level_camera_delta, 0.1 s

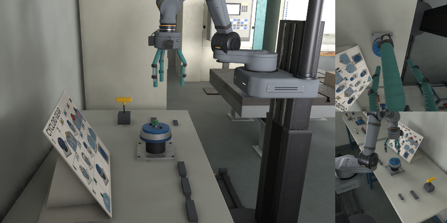R 0 261 1208, -1 100 -1, 66 1 75, 110. Base. Camera 532, 0 30 95, 100 -2 0

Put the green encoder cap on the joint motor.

R505489504501500499518 B500500500
